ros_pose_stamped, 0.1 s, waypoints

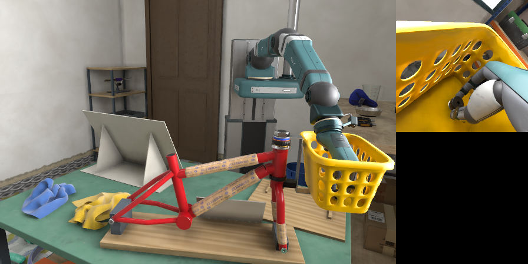R 836 24 935, 0 0 -100, 100 1 0, 9, tips 10 29 125, 17 61 125, 7 44 70. Base. Camera 1439 -322 1234, -97 2 -26, 2 100 2
pose: {position: {x: 0.8364, y: 0.0239, z: 0.9346}, orientation: {x: -0.702, y: -0.712, z: 0.001, w: 0.000}}
gripper: {position: 0.0090}
thumb: {thumb_x: 0.0096, thumb_y: 0.0285, thumb_z: 0.1254}
index: {index_x: 0.0169, index_y: 0.0611, index_z: 0.1254}
middle: {middle_x: 0.0069, middle_y: 0.0440, middle_z: 0.0704}
base: {forward: 0.0000, left: 0.0000, turn_left: 0.000}

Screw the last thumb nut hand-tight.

pose: {position: {x: 0.8366, y: 0.0232, z: 0.9355}, orientation: {x: -0.701, y: -0.713, z: 0.003, w: -0.002}}
gripper: {position: 0.0000}
thumb: {thumb_x: 0.0196, thumb_y: 0.0439, thumb_z: 0.1210}
index: {index_x: 0.0174, index_y: 0.0488, index_z: 0.1213}
middle: {middle_x: 0.0069, middle_y: 0.0440, middle_z: 0.0696}
